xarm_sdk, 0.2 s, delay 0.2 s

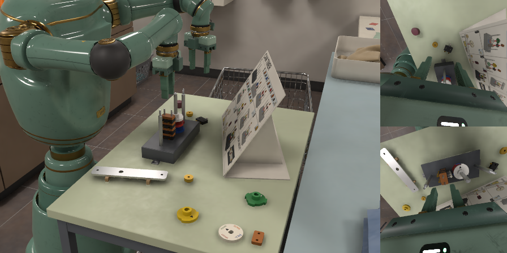R 412 -39 198, 0 0 -100, 8 100 0, 32. L 444 213 201, 0 0 -100, 90 -44 0, 56. Base. Camera 808 -1152 662, -25 86 -44, 96 28 0
right.set_servo_cartesian([412.2, -38.8, 197.7, -179.8, 0.0, 175.5])
right.set_gripper_position(244)
left.set_servo_cartesian([444.4, 213.1, 201.4, 179.9, 0.1, 63.6])
left.set_gripper_position(437)
base.move(0.0, 0.0, 0.0)

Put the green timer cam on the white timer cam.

right.set_servo_cartesian([411.7, -43.5, 198.1, -179.8, -0.1, 174.1])
left.set_servo_cartesian([451.6, 207.7, 200.9, 180.0, 0.2, 61.9])
base.move(-0.8, -5.8, 1.3)
